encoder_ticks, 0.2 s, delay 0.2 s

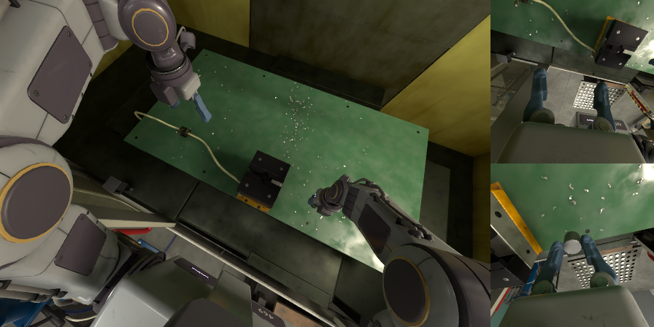R joints 137 -11 1 108 -8 -28 13, 390 -165 136, 0 0 -100, 0 -100 0, 25. L joints 162 -9 -30 86 -67 -72 39, 377 250 416, 0 0 -100, 0 -100 0, 72. Torso joints 771. Base. Camera 210 25 718, 32 16 -93, 45 -89 0
3605,1918,2065,3272,1954,1727,2196,25,3893,1949,1701,3022,1283,1224,2489,72,771,0,0,2048

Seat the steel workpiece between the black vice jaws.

3661,1882,2277,3170,2070,1581,2315,0,3893,1947,1699,3024,1283,1227,2487,72,772,0,0,2048
